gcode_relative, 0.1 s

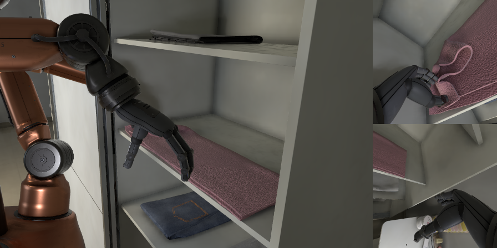R 446 -118 1163, 0 0 -100, 100 0 0, 81, tips 13 -10 103, 18 89 104, 3 90 105, -11 90 102. L 189 497 1025, 2 9 -100, -53 -84 -9, 40, tips 13 -14 104, 18 -67 105, 3 -67 105, -11 -66 102. Camera 567 -532 1373, -17 94 -30, 98 19 3

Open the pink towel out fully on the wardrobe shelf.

T2 G91 G1 X-0.6 Y-1.6 Z-5.7 A0.0 B0.0 C0.0 S35.8
T2 M100 (thumb) -1.7 8.2 1.0
T2 M100 (index) 0.0 -3.3 0.0
T2 M100 (middle) 0.0 -1.8 1.0
T2 M100 (ring) 0.0 1.1 0.0
